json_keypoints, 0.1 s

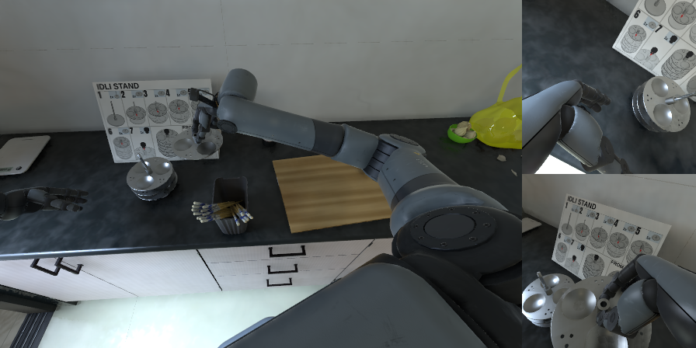R 642 -88 236, -1 51 -86, 99 -11 -8, 4, tips 17 30 123, 24 57 125, 6 45 64, -14 43 56. L 625 273 149, -22 -79 -57, -81 -18 56, 96, tips 17 13 122, 29 -106 123, 6 -107 125, -18 -107 121. Camera 119 -34 655, 57 -28 -77, -44 -90 0
{"right": {"points": [643.3, -148.2, 339.7, 629.6, -86.3, 237.1, 653.8, -88.9, 235.2], "thumb": [17.0, 30.2, 123.3], "index": [24.4, 57.3, 125.3], "middle": [5.6, 45.0, 63.6], "ring": [-13.6, 42.9, 56.1]}, "left": {"points": [651.2, 367.5, 218.0, 578.1, 262.1, 181.8, 671.6, 283.5, 116.6], "thumb": [16.9, 12.6, 122.0], "index": [29.1, -106.0, 123.5], "middle": [5.6, -106.9, 124.6], "ring": [-18.0, -107.0, 121.0]}}

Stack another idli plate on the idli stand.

{"right": {"points": [661.4, -104.3, 338.7, 650.2, -43.1, 235.6, 670.0, -45.1, 234.3], "thumb": [19.6, 40.5, 120.4], "index": [23.4, 46.3, 121.3], "middle": [5.6, 45.1, 63.6], "ring": [-13.5, 42.9, 56.1]}, "left": {"points": [651.2, 367.7, 217.9, 578.0, 262.3, 181.9, 671.5, 283.6, 116.6]}}
